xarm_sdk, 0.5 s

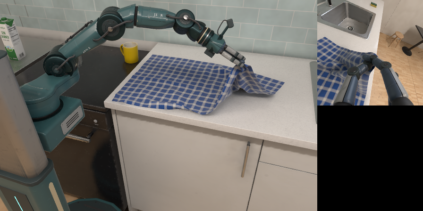R 361 -605 272, 2 -86 -50, -92 -21 33, 0, tips 0 8 118, 10 -9 118, -10 12 124. Camera -503 -665 699, 75 31 -58, 36 -93 -4
arm.set_servo_cartesian([360.8, -605.1, 272.2, 147.0, -53.2, -49.7])
arm.set_gripper_position(0)
arm.move_thumb(0.0, 7.5, 118.3)
arm.move_index(9.7, -9.2, 118.4)
arm.move_middle(-9.7, 12.3, 123.9)

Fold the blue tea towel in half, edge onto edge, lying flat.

arm.set_servo_cartesian([376.6, -495.9, 316.3, 148.6, -52.1, -62.9])
arm.move_thumb(0.0, 25.2, 103.5)
arm.move_index(9.7, -20.7, 110.1)
arm.move_middle(-9.7, -12.4, 111.0)
